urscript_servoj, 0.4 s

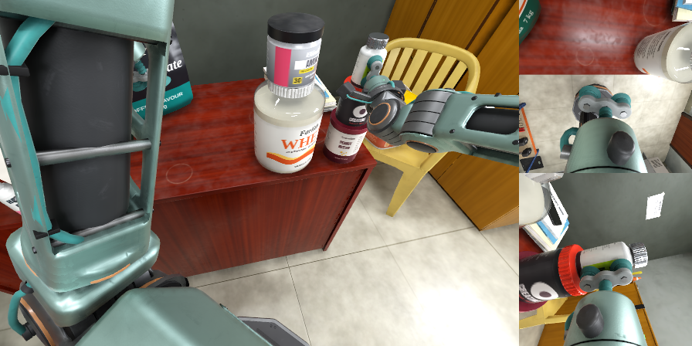R joints 126 -4 44 86 5 44 60, 711 116 299, 88 47 0, -1 1 100, 0. L joints 158 -13 -78 116 -68 -48 -162, 356 452 334, 23 -4 -97, 53 -83 16, 40. Torso joints 538. Camera 115 42 574, 54 35 -77, 55 -84 0
servoj([2.2075, -0.0613, 0.7765, 1.5058, 0.0903, 0.7626, 1.0499]) # right
rq_move(255) # right
servoj([2.7512, -0.2323, -1.3678, 2.0319, -1.1847, -0.8376, -2.8347]) # left
rq_move(0) # left
set_torso([0.538])

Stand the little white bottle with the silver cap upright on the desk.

servoj([2.1990, -0.0695, 0.7764, 1.4820, 0.0894, 0.7498, 1.0481]) # right
